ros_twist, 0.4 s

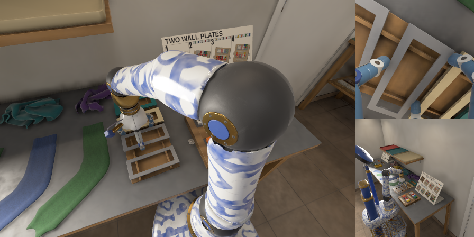R 376 178 34, 1 1 -100, 100 9 1, 103, tips 0 -51 147, 54 33 146, -54 33 146. Base. Head -16 50. Camera 14 130 535, 62 -18 -77, -28 -96 0

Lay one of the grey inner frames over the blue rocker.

twist: {linear: {x: -0.001, y: 0.000, z: 0.035}, angular: {x: 0.00, y: 0.00, z: 0.00}}
gripper: {position: 0.088}
thumb: {thumb_x: 0.000, thumb_y: 0.000, thumb_z: 0.000}
index: {index_x: 0.000, index_y: 0.000, index_z: 0.000}
middle: {middle_x: 0.000, middle_y: 0.000, middle_z: 0.000}
cmd_vel: {linear: {x: 0.000, y: 0.000}, angular: {z: 0.000}}
head: {pan: 0.00, tilt: 0.00}
